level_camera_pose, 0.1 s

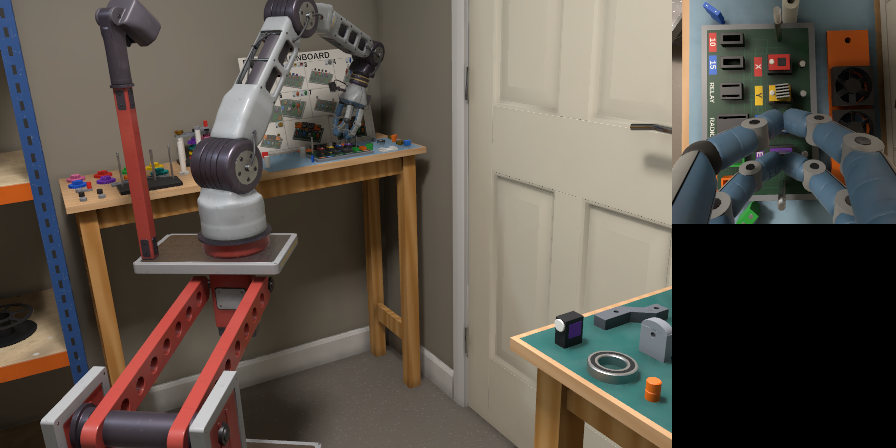R -2 364 1954, -36 92 -16, -42 -1 91, 0, tips 18 -6 146, 18 6 147, -18 4 146, -18 -8 147. Base. Camera 1272, -2 32 95, 100 6 0
R499591738464592484458499591000t500500500i500500500m500500500r500500500 B500500500

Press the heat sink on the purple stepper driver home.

R499588738463592484458499591000t500504498i500495497m500495498r500508497
